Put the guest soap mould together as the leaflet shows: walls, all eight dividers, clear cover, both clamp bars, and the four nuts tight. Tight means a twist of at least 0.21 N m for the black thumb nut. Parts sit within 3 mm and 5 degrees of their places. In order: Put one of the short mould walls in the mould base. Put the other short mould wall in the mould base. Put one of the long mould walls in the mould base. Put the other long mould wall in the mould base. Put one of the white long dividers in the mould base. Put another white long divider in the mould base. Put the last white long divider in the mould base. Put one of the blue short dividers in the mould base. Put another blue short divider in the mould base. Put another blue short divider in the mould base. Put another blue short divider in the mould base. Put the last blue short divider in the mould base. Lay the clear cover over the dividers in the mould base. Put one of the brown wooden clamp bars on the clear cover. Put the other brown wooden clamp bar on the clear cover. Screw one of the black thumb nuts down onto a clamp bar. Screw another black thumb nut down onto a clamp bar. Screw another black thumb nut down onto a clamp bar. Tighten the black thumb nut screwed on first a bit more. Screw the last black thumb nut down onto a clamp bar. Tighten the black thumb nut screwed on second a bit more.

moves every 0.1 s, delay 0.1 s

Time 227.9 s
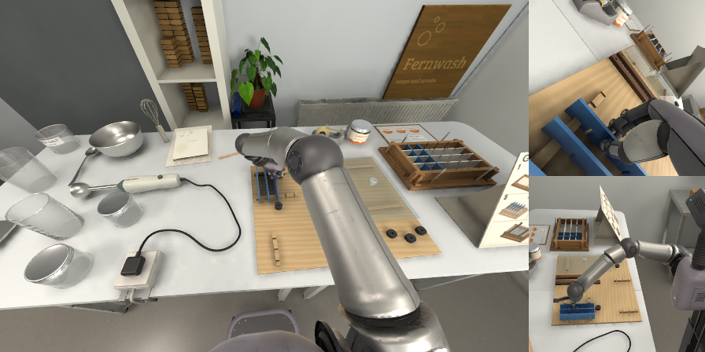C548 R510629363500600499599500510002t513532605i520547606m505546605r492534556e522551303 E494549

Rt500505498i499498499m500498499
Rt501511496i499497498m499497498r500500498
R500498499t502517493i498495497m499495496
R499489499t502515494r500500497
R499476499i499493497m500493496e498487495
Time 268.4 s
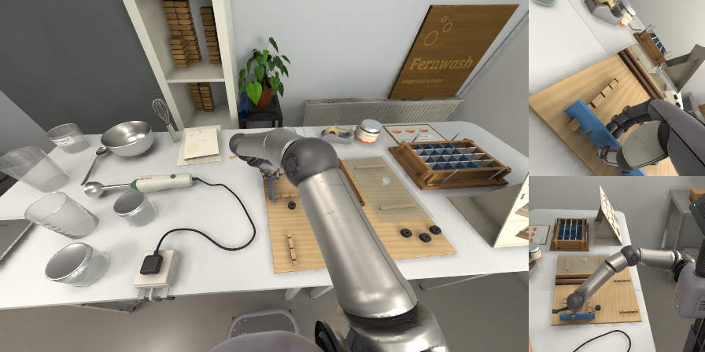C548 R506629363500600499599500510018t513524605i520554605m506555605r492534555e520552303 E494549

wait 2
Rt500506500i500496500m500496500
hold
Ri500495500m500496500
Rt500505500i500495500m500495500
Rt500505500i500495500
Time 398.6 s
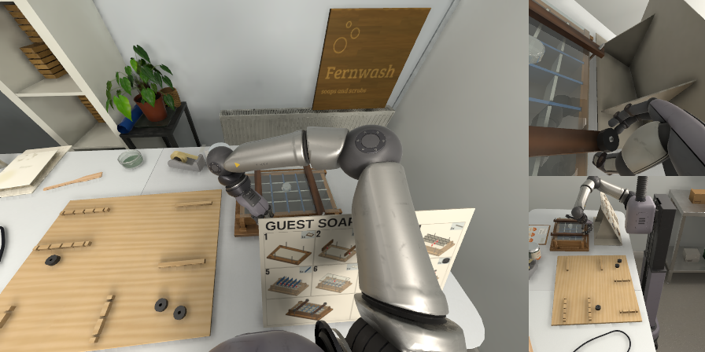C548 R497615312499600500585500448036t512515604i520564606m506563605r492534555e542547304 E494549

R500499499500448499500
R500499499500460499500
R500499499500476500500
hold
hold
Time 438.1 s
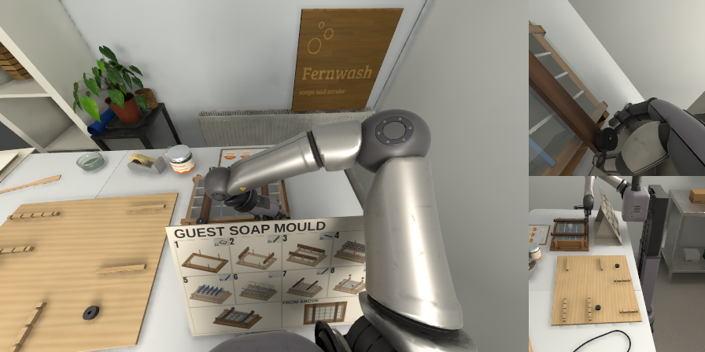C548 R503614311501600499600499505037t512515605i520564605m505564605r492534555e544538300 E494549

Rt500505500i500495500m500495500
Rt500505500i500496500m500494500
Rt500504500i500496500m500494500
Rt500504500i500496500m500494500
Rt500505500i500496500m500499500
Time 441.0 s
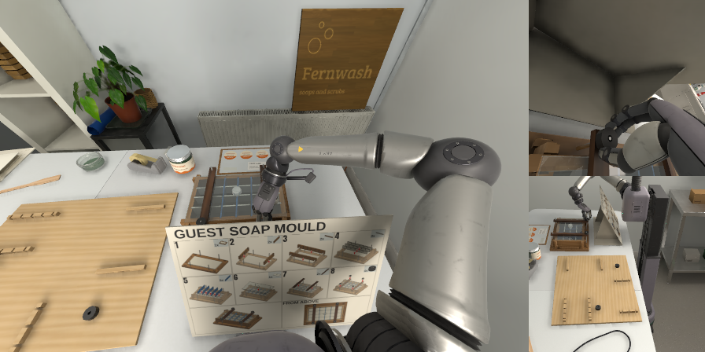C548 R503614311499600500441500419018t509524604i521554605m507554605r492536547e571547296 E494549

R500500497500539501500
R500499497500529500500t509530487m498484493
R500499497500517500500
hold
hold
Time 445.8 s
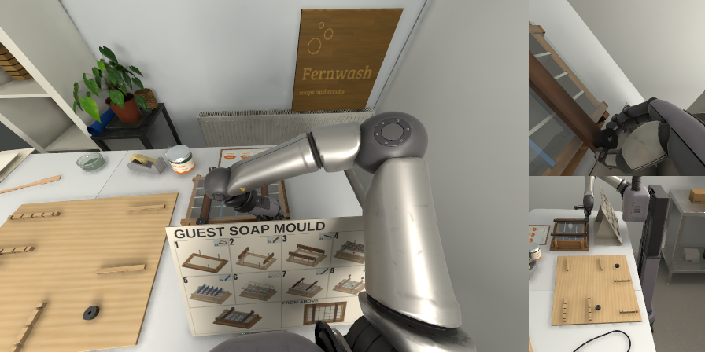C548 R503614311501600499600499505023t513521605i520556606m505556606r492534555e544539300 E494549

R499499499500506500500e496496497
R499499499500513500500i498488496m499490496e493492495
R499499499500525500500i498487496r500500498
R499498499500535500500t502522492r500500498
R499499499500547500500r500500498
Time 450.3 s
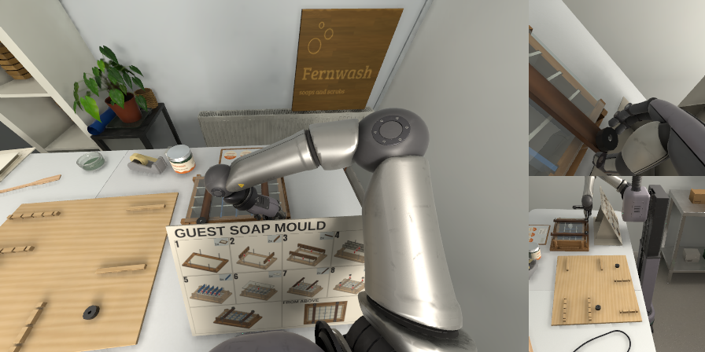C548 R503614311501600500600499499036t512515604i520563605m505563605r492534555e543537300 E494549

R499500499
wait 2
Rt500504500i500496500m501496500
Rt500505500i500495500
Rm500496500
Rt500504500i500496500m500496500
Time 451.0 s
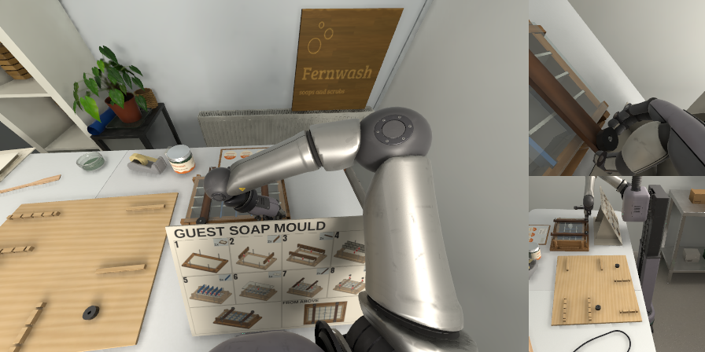C548 R503614311501600500600499505031t512517604i520561605m506561605r492534555e543537299 E494549

Rt500504500i500496500m500496500
Ri500496500m500496500
Rt500504500i500498500m500495500
Rt500504499i499498499m500498499
Rt502516496i499492498m500494498r500500498
Rt503526490i498487496m499489495
Rt503529488i498485495m499487494r500500497
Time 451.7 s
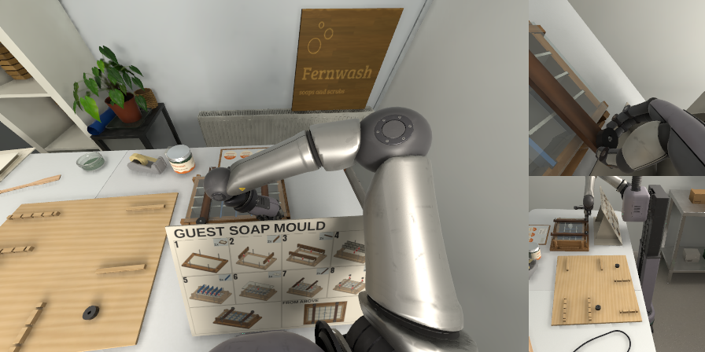C548 R503614311501600500600499505021t512522604i520556605m505556605r492534555e543537299 E494549

Rt504529488i498484495m499486494
Rt504528488r500500498
Rr500500498
R500499499500501500500r500500498
R500499500500507500500
R500499500500515500500r500500498
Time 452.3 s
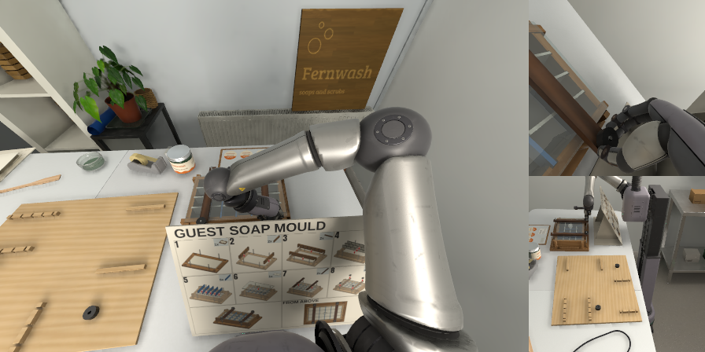C548 R503614311501600500600499504018t512524604i520556605m505554605r492534550e543537299 E494549

R500499500500527500500
R500499499500537500500
R500499499500549500500r500501498
R500499499500558500500
R500499499500564500500
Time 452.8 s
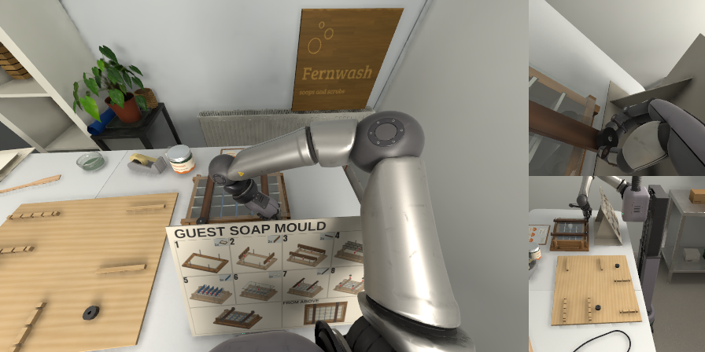C548 R503614311501600499594499465018t511524604i521555605m505554605r492534549e543539300 E494549

R500499499500566500500
R500499499500566500500r500501500
R500499499500566500500e539508497
R500499499500566500500e550515495
R500499498500567500500e557518490
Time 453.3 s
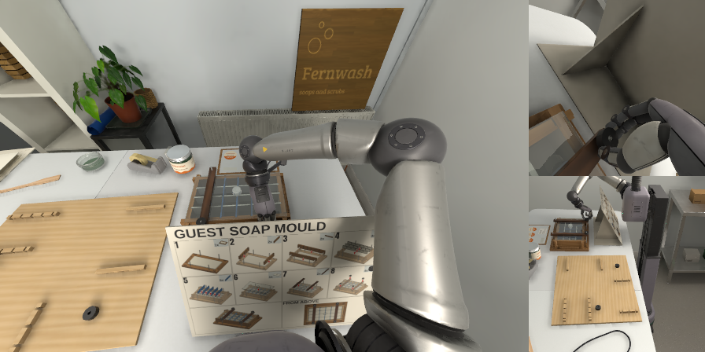C548 R503614311500600499515499401018t511524604i521555605m505554605r492535547e553542300 E494549

R500499498500567500500e559517483
R500499498500565500500t506529487i497484494r499501499
R500499498500559500500
R500499498500551501500
R499499498500539501500
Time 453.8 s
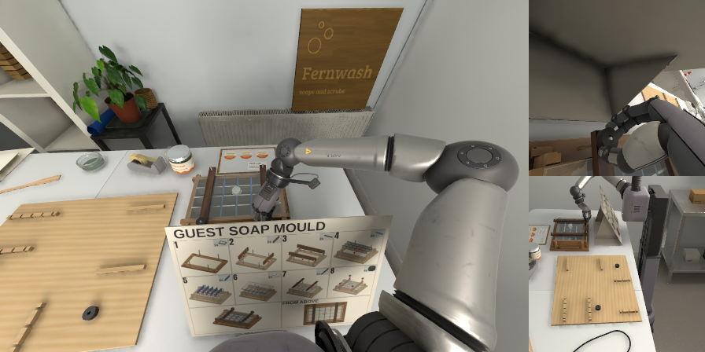C548 R503614311499600499429499430018t511524604i520555605m504554605r491536547e574547294 E494549

R499499498500529500500
R499499498501517500500
hold
hold
Rt507529487
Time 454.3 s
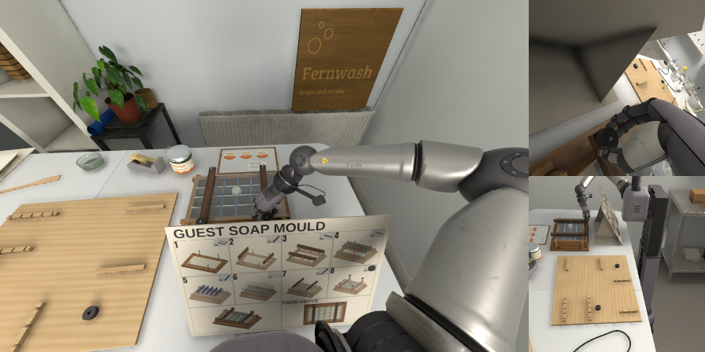C548 R503614311499600500409499458018t511524604i520555605m504554605r491536546e582544287 E494549

hold
Rt506522492i498488496m500490496
Rt502508498i499496499m500497499
R499499498500499500500t499499500i500501500m500501500
R499499498500493500500t499498500i500502500m500502500
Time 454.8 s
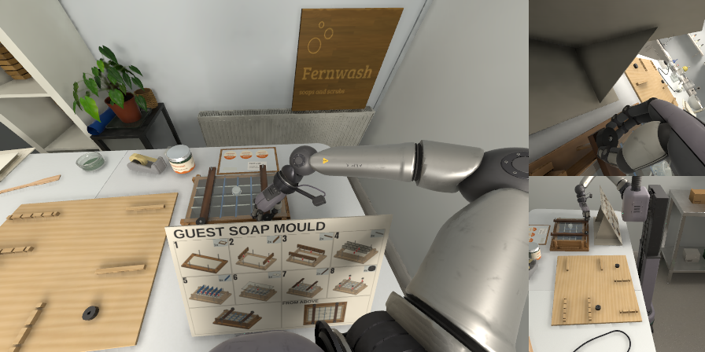C548 R503614311498600500409499458019t511523604i520555605m504554605r491536546e582544287 E494549

R499499498500485500500t500498500i500503500m500503500
R499500499500475499500t500497500i500504500m500504500
R499500499500465499500t501492500i500506500m500509500r500499504
R498500500500454499500t501494500m501509500
R498500500500446500500t502496500m501504500r500499504
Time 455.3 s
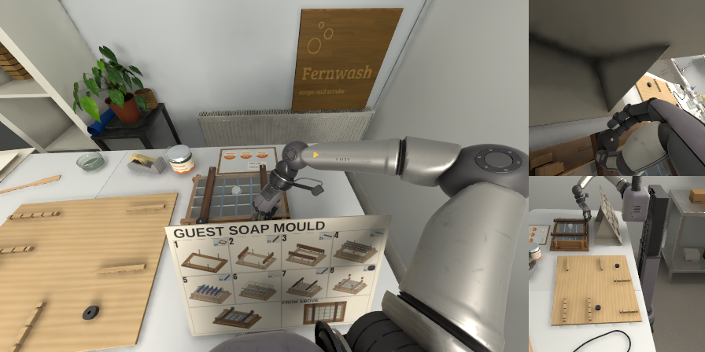C548 R503614311499600500427499432032t511517604i520561605m504562605r491536548e578546291 E494549

R498500500500441500500r501499504
R499499499500439500500t501500500r501499504
R499499499500438500500r500499504
R499499499500438500500r500499503
R499499499500438500500
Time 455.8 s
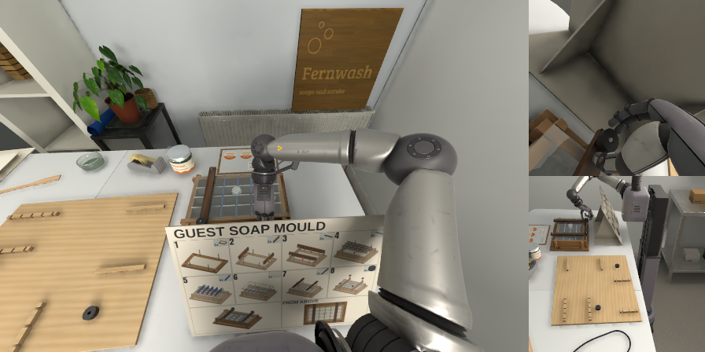C548 R503614311499600499506499400036t513515604i520563605m505564605r492534554e562548301 E494549

R499499499500438500500
R499499499500438500500e471491502
R498500499501438499500e471478495
R499500498501439499500e475473491
R499499498500440499500
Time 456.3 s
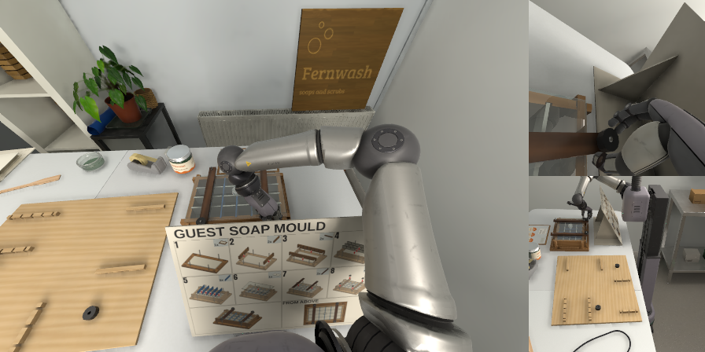C548 R503614311500600499583499444036t513515604i520563605m505564605r492534555e548546303 E494549

R500499498500449500500
R500499499500460500500
R500500500500476500500
hold
hold
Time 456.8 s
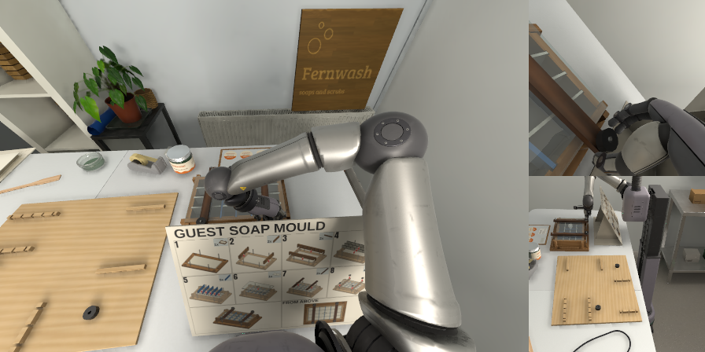C548 R503614311501600499600499504036t513515604i520563605m505564605r492534555e544539300 E494549

hold
hold
Rt500504500i500496500m500496500
Rt500505500i500495500m500495500
Ri500495500
Rt500504500i500495500m500495500
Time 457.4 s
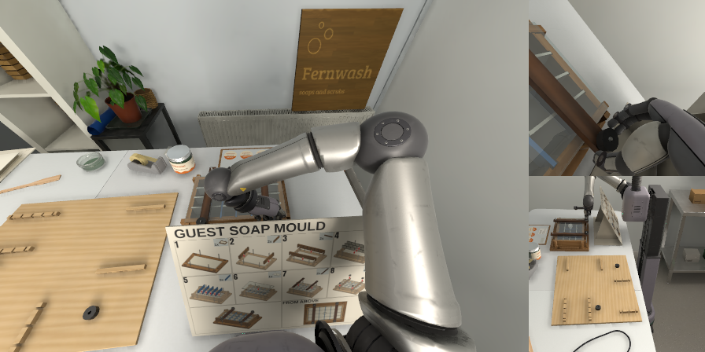C548 R503614311501600499600499505031t513517604i520560605m505561605r492534555e544539300 E494549

Rt500504500i500495500m500495500
Rt500504500i500495500
Rt500504500i499499500m500500501
Rt500506499i499497499m500497499
Rt501517495i498491497m500492497r500500498
Rt503527489i498485495m499486494
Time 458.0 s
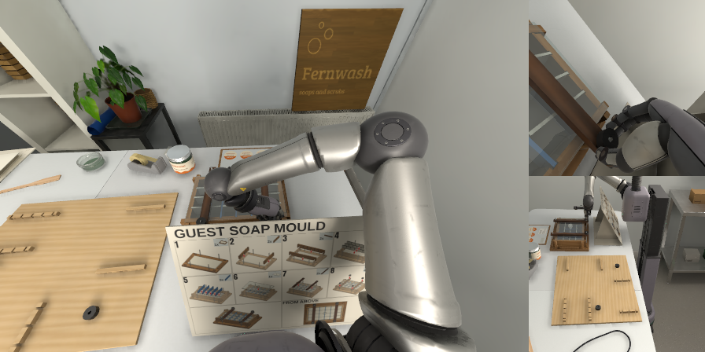C548 R503614311501600499600499505020t513523604i520555605m506556605r492534555e544539300 E494549

Rt503529488i498484494m499486493r500500497
Rt503529488i498483494m499484493
Rr500500498
Ri497484495r500500498
R499499499500501500500i497485495r500500498
R499499499500507500500
R499499499500515500500r500500498e494496498
R499499499500527500500e492494497
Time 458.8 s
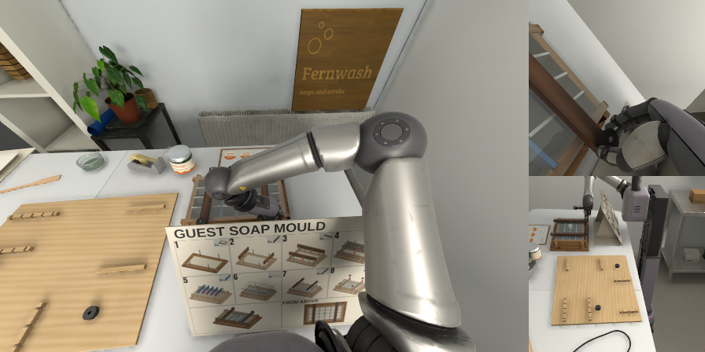C548 R503614311501600499600499501019t513523604i521554605m505555605r492534550e544539300 E494549

R499499499500537500500
R499499499500549500500r500501498
R499500499500558500500
R499500499500564500500
R499500499500566500500e525510503
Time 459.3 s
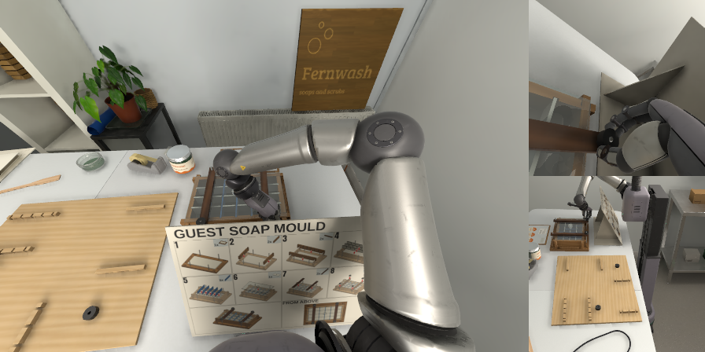C548 R503614311500600499580499440019t513523604i521554605m505555605r492535548e543539300 E494549

R499500499500566500500r500501499
R499500499500566500500
R499500499500566500500e547513494
R499500499500566500500e557520490
R499500499500566500500
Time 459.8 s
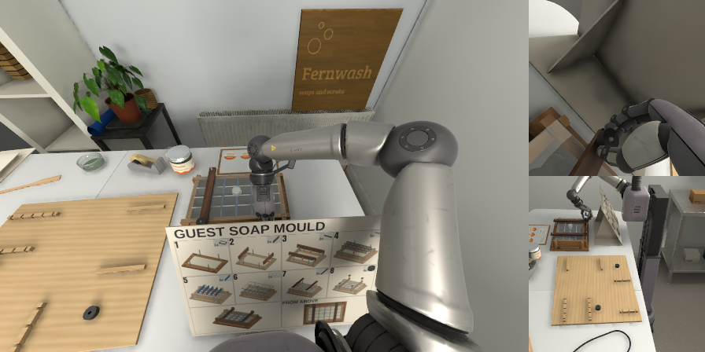C548 R503615311499600500495500400018t513523604i521553605m505555605r492536547e556542300 E494549

R499499499499565500500e556515478
R499499499499559500500
R499499499500551500500
R499499499500540500500
R498499499500529500500
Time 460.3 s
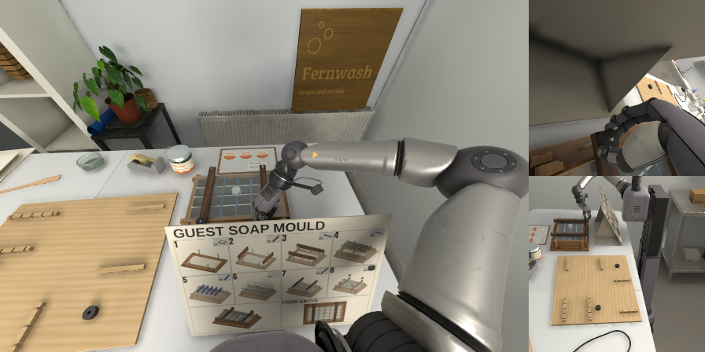C548 R503614311499600500420499440018t512523604i521553605m505555605r492536547e578547292 E494549

R499500500500517500500
R499500500500508500500
hold
hold
hold
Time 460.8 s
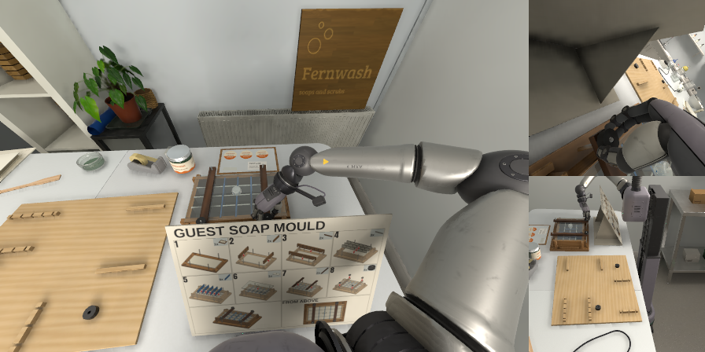C548 R503614311499600500409499458018t512523604i521553605m505555605r492536547e582546288 E494549

hold
Rt503523491i497489496m500488495
R499499500500499500500t501508498i499496499m500496499
R499499500500493500500t500499500i500501500m500501500
R499499499500485500500t500498500i501502500m500502500
R499500499500475500500t500497500i500503500m500503500
R499500499500465500500t500496500i500504500m500504500
R498500500500454500500t500492500i499508500m500508500r500499504
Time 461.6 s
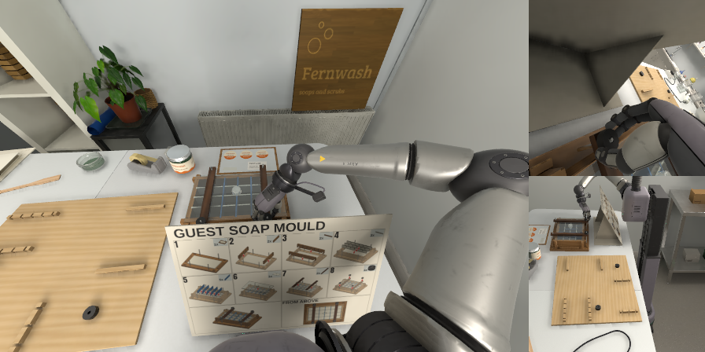C548 R503614311499600500416499445024t513521604i521556605m505558605r492536547e580547290 E494549

R498500500500446499500t500495500m500505500
R498500500500441499500r500499504
R498499499500439500500r500499505
R498499499500438500500
R499499499500438500500r500500504
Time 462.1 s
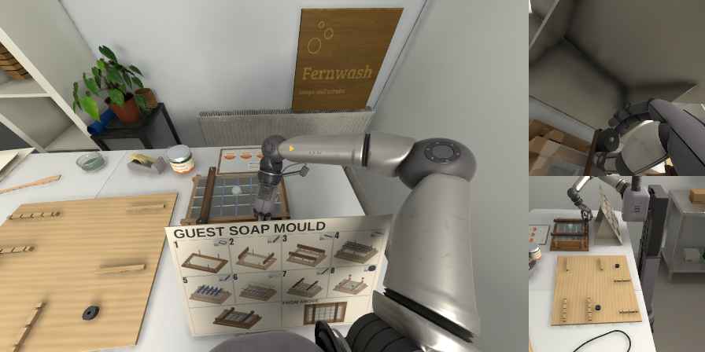C548 R503614311499600499479499402037t513515604i520564606m505564605r492534552e566549300 E494549

R499500499500438500500r500500502
R499499498500438500500
R499499498500439500500e471489502
R499499499501439500500e471476495
R499499499501439500500e471465488
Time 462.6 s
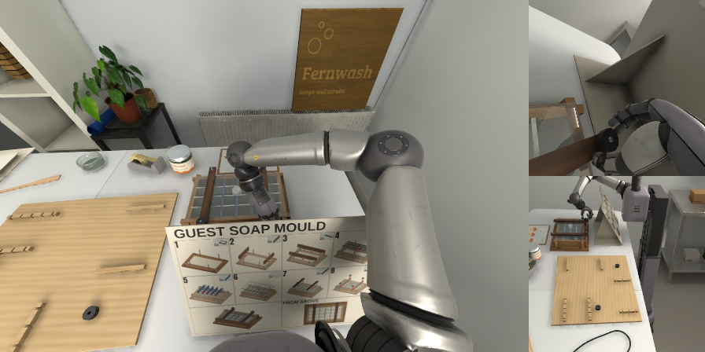C548 R503614311499600499558499418037t512515604i520564606m505564605r492534555e551548304 E494549

R499499499501440499500
R499499498500448499500
R500499499500460499500
R500499500500476500500
hold
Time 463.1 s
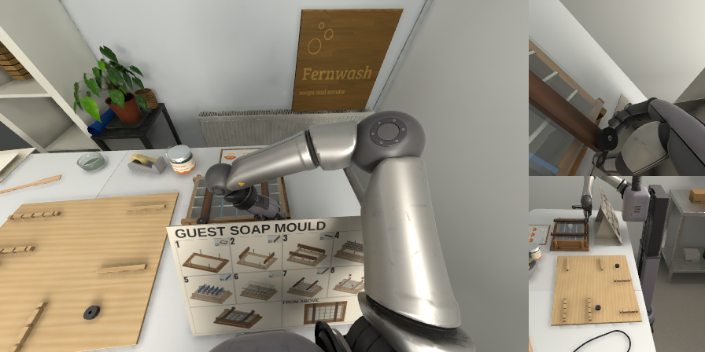C548 R503615311501600499600499495037t512515604i520564606m505564605r492534555e543538300 E494549

hold
hold
R499500499500500500500t500504500i500495500m500495500
Rt500505500i500494500
Rt500505500m500495500
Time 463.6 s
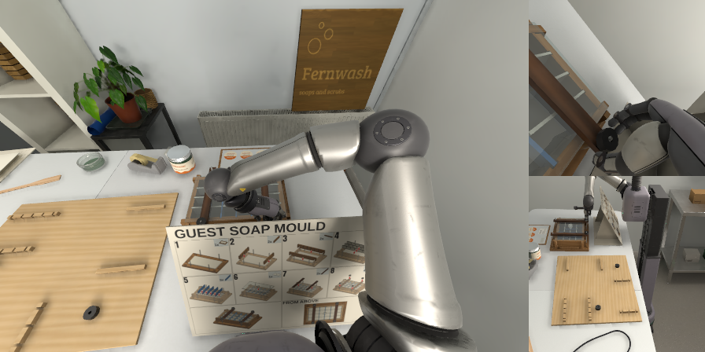C548 R503614311501600500600499505036t513515604i520563606m505563605r492534555e544538300 E494549

Rt500504500i500494500m500494500
Rt500504500i500494500m500495500
Rt500504500i500494500m500494500
Rt500504500i499499500m500499500
R499500499t500506498i499495498m500496498
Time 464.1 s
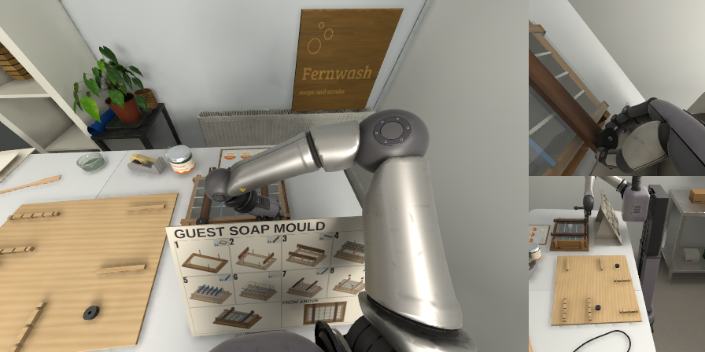C548 R503615311501600500600499505022t513521605i521555606m505555606r492534555e543538300 E494549

Rt502518495i498490497m500491496r500500498
Rt503528489i498484494m499486493
Rt503529488i497483494m499486493r500500497
Rt504529488i497482494m499485494
Rt504529488m500486494r500500498
Rr500500498
R499500500500501500500r500500498
R499500500500507500500
R499500500500516500500t503522492i498486495m500489496r500500498
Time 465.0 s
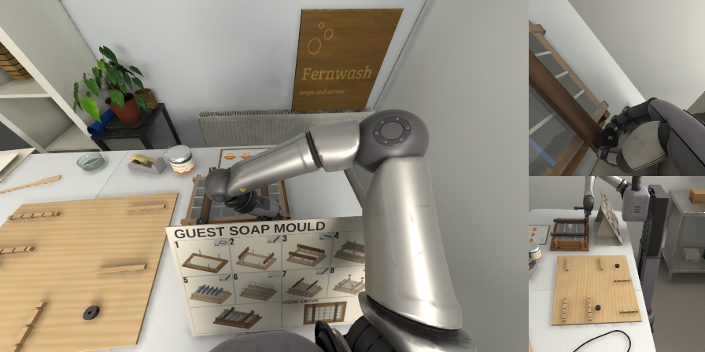C548 R503615311501600500600499505018t512523604i520555606m505554605r492534551e544538300 E494549

R499500500500527500500t503521493i498487496m500490496r500500498
R499500500500537500500t504521493
R499500500500549500500t504523492i498486495m499489495r500501498
R499500500500558500500t505525490i498485494m499487494
R499500500500564500500t505528489i497483494m499486494
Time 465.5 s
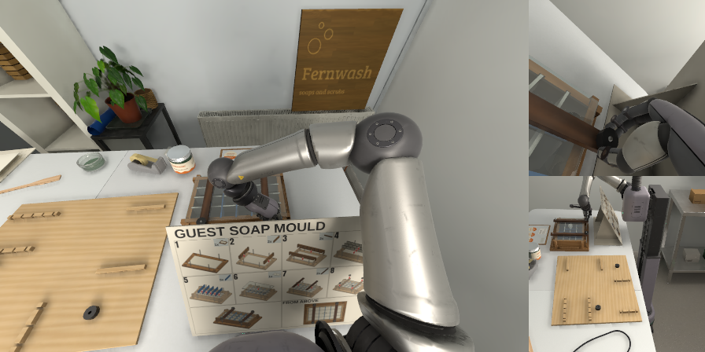C548 R503615311501600499593499465019t511523604i520554606m505554605r492534548e543540301 E494549

R500500500500566500500t505529487m499486493r500501499
R500500500500566500500
R500500499500566500500r500501500e537506495
R500499499500566500500e548513493
R500499499500566500500e554515489
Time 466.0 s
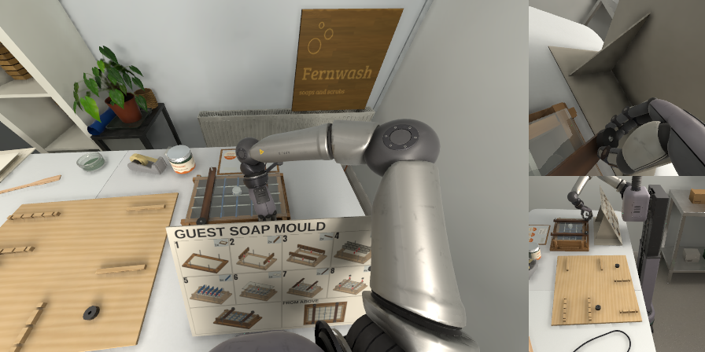C548 R503615311500600499524499403018t511523604i520554606m504553605r492536547e553543301 E494549

R500499499500566500500e558517484
R500499499500565500500
R500499498500559501500t506529488i497482493m501487494
R500499498500551501500
R499500498500540500500
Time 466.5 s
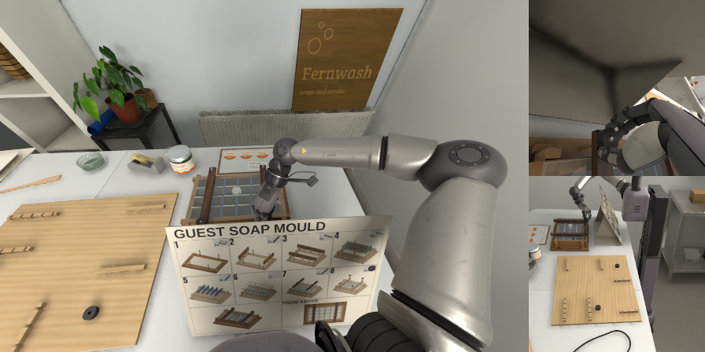C548 R503615311499600499434499425018t511523604i520555606m504553605r492536547e575547294 E494549

R499500498500529500500
R499500498501517500500
hold
hold
hold
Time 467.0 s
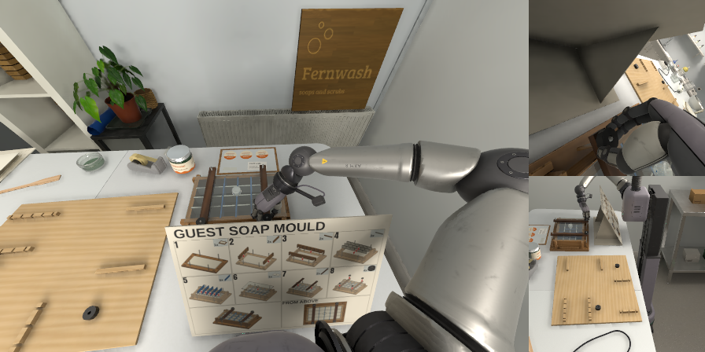C548 R503615311498600500409498458018t512523604i519555606m504553605r492536547e582545288 E494549

Rt504523492i499486495m500490496
R499499498500499499500t501508498i500495499m500497499
R500499498500493499500t500499500i500501500m500501500
R500499499500485500500t500498500i499502500m500502500
R500500499500474500500t500497500i499503500m500503500
R499500499500465500500t500496500i499504500m500504500
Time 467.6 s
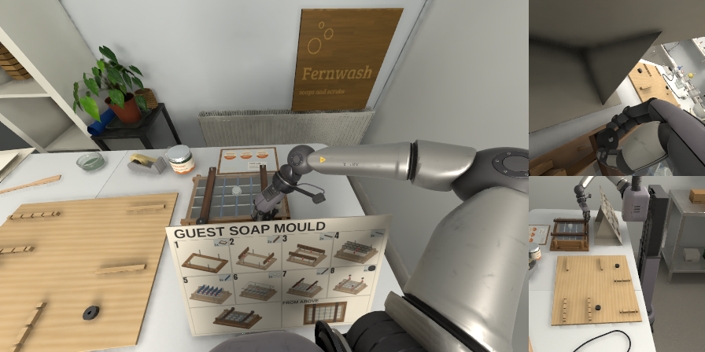C548 R503614311499600500414499449023t512521604i519557606m504555605r492536547e581545289 E494549

R499500499500454500500t500493500i500508499m501509500r500499504
R498500499500446500500t501495500m501509499
R498499499500441500500t501497500i501504500m501506500r500499505
R498499499500439500500m501501500r500499504
R498499500500438500500i501499500r500499504
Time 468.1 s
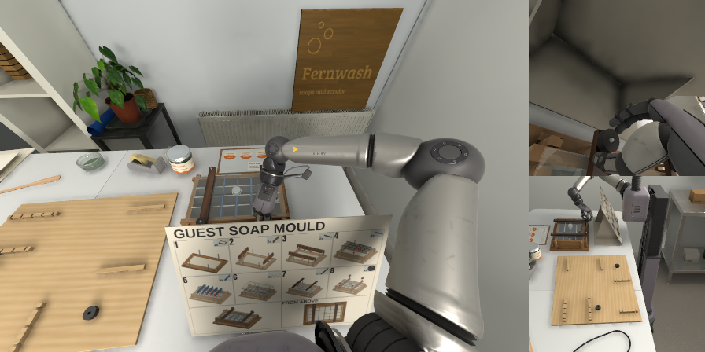C548 R503615311499600499470499405038t512515604i519565605m505565605r492535552e569548298 E494549

R499499499500438500500
R499499499500438500500
R499499499501438499500
R499499499501438500500t500501500e471491502
R499499499501438500500e471478495
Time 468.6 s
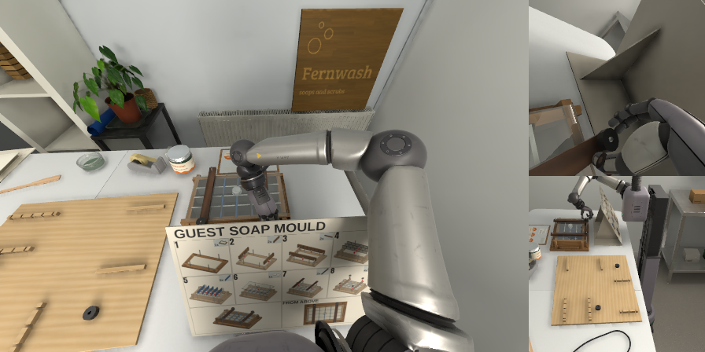C548 R503615311500600499558499418037t513514604i520563605m506564605r492534555e553549303 E494549

R499499498500439500500e476473491
R499499498500440499500
R499499498500449499500
R500499499500460500500
R500500500500476500500
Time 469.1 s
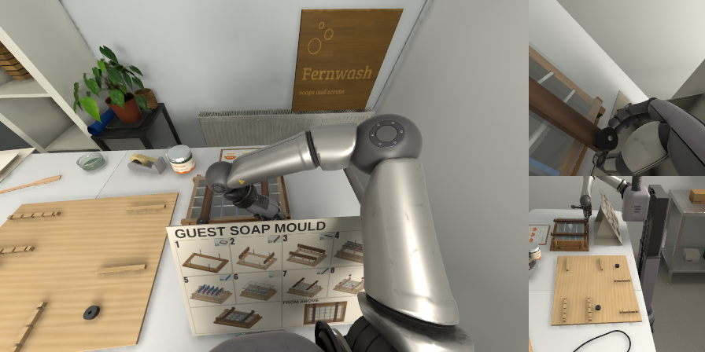C548 R503615311501600499599499490036t513515604i520563605m506564605r492534555e544540301 E494549

hold
hold
R499499499
R499499499
hold
hold
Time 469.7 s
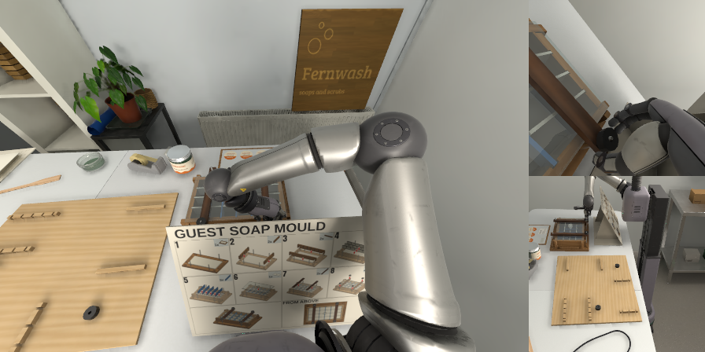C548 R503615311501600499600499505036t513515604i520563605m506564605r492534555e544539300 E494549

Rt500505500i500495500m500495500
hold
Ri500495500m500495500
Rt500504500i500495500m500495500
Rt500503500i500495500m500495500
Rt500504500i500495500m500495500
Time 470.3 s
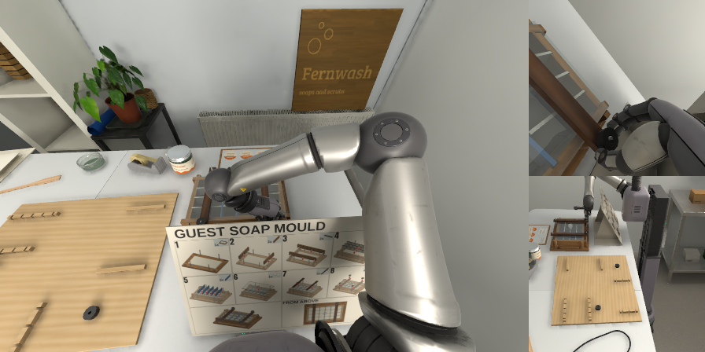C548 R503615311501600499600499505026t513520604i520558605m506558605r492534555e544539300 E494549

Rt500499500i500499500m500499500
Rt501511497i499495498m499495498r500500499
Rt502522492i498489496m499490495r500500498
Rt503530488i498485495m499486494
Rm500486494r500500498
Ri498485495m500485494r500500498
Rr500500498
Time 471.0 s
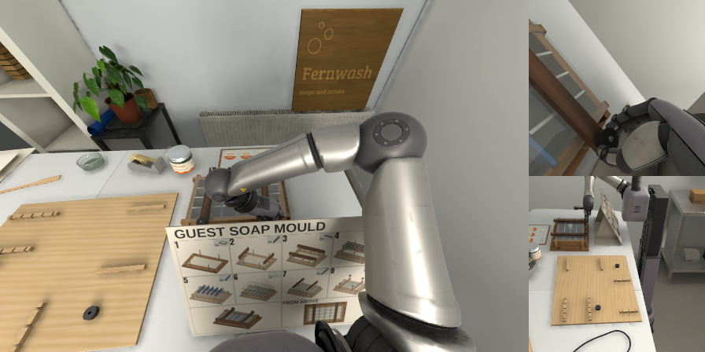C548 R503615311501600499600499505019t513524604i521555605m505555605r492534553e544539300 E494549

Rr500500498
R499499499500504500500r500500498
R499499499500511500500
R499499499500521500500r500500498
R499499499500531500500
R499499499500543500500
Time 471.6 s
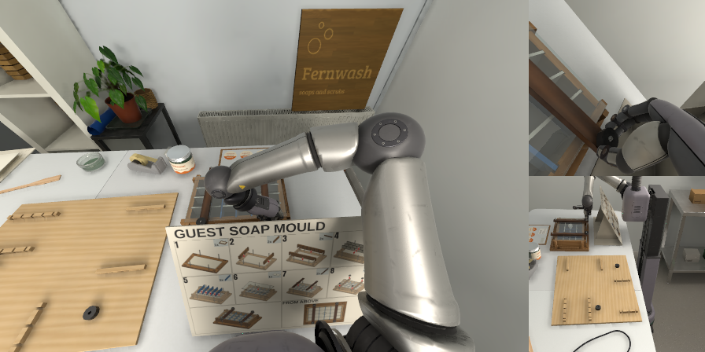C548 R503615311501600499600499494019t513523604i521554605m506555605r492534550e544540301 E494549

R500499499500554500500r500501499
R500499499500562500500
R500499499500565500500t503525490i497487496m499486494r500501499
R499499499500566500500t504528488i497486495m499485493r500501499
R499499499500566500500
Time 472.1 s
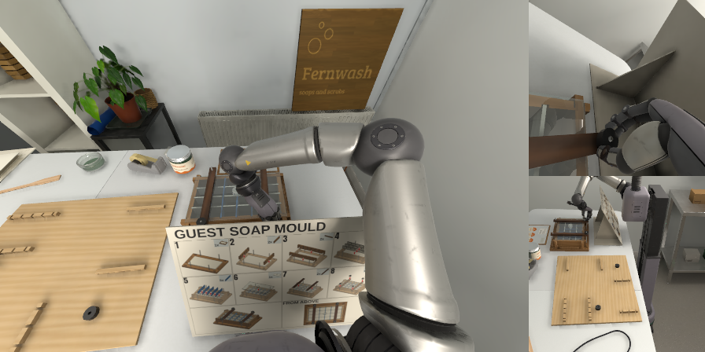C548 R503615311500600499567499426019t512523604i521554605m506555605r492535548e547543302 E494549

R499499499500566500500e539505493
R500499499500566500500r500501499e548510490
R500500499500566500500e555515486
R500499499500566500500
R499499499499563500500e550508476
